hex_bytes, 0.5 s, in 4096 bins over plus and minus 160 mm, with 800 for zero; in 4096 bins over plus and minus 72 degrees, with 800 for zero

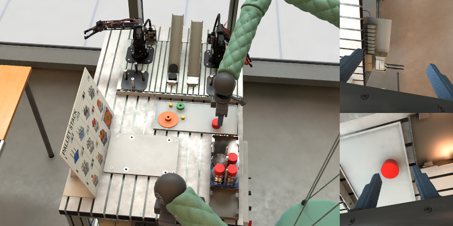R 206 1545 1223, 0 100 0, -10 0 -100, 54. L -2 1324 637, 0 100 0, -20 0 -98, 110. Base. Camera 1601, 0 78 63, 100 0 0

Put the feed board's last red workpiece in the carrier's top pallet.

78475394C8008008008327FC806805800800800000800800800
